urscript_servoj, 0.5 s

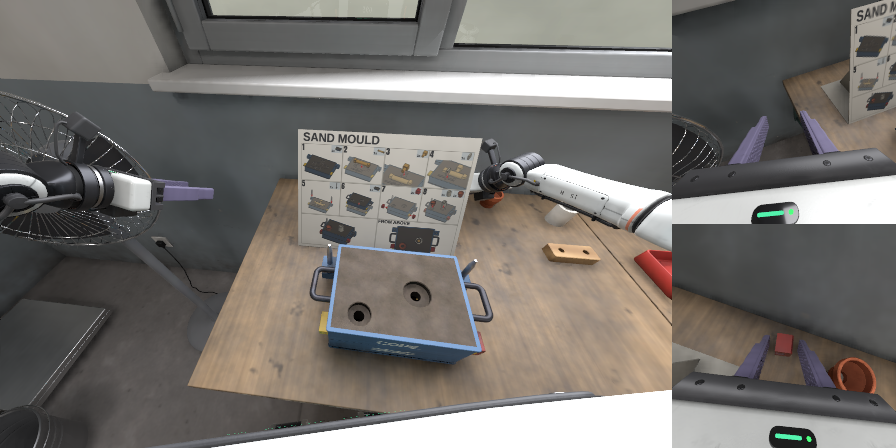R joints 69 56 -84 67 -107 38 18, 674 -451 23, 62 0 -79, 0 -100 0, 53. L joints 44 68 -39 117 -115 55 18, 565 265 190, 69 -33 -64, -42 -91 0, 60. Torso joints 347. Base. Head -6 48. Camera 148 -8 514, 66 -7 -75, -10 -99 0
servoj([1.2128, 0.9805, -1.4731, 1.1703, -1.8682, 0.6642, 0.3067]) # right
rq_move(150) # right
servoj([0.7732, 1.1850, -0.6800, 2.0403, -2.0072, 0.9679, 0.3185]) # left
rq_move(136) # left
set_torso([0.347])
set_base([0.000, 0.000, 0.0000])
set_head([-0.1040, 0.8458])

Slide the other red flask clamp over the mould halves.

servoj([1.2132, 0.9741, -1.4733, 1.1645, -1.8788, 0.6652, 0.3220]) # right
rq_move(216) # right
set_base([0.000, 0.000, -0.0001])
